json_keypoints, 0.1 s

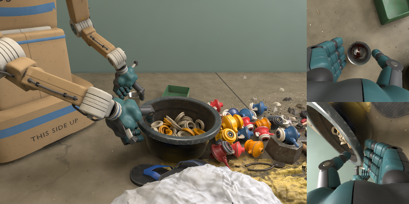R 593 190 167, -7 74 -67, -51 -60 -61, 42, tips 0 -36 180, 43 32 183, 14 32 183, -14 32 183, -43 32 183. L 266 451 98, -6 43 -90, 99 13 0, 89, tips 0 59 181, 43 -55 184, 14 -55 184, -14 -55 184, -43 -55 184. Camera 1077 -293 624, -58 66 -47, 74 67 2
{"right": {"points": [601.7, 101.0, 246.8, 608.8, 208.9, 186.0, 576.7, 171.4, 147.7], "thumb": [0.0, -36.4, 180.2], "index": [42.7, 31.9, 183.4], "middle": [14.2, 31.9, 183.4], "ring": [-14.2, 31.9, 183.4], "little": [-42.7, 31.9, 183.4]}, "left": {"points": [273.1, 399.1, 206.0, 320.2, 457.6, 97.7, 212.1, 443.7, 98.1], "thumb": [0.0, 59.5, 180.8], "index": [42.7, -55.3, 183.9], "middle": [14.2, -55.3, 183.9], "ring": [-14.2, -55.3, 183.9], "little": [-42.7, -55.3, 183.9]}}

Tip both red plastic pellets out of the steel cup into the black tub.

{"right": {"points": [600.3, 112.2, 234.8, 605.7, 217.0, 170.8, 578.3, 184.9, 138.2], "thumb": [0.0, -31.4, 180.2], "index": [42.7, 26.9, 183.4], "middle": [14.2, 26.9, 183.4], "ring": [-14.2, 26.9, 183.4], "little": [-42.7, 26.9, 183.4]}, "left": {"points": [272.4, 401.5, 188.3, 315.9, 459.2, 80.0, 216.0, 446.5, 80.0], "thumb": [0.0, 55.5, 180.8], "index": [42.7, -50.3, 183.9], "middle": [14.2, -50.3, 183.9], "ring": [-14.2, -50.3, 183.9], "little": [-42.7, -50.3, 183.9]}}
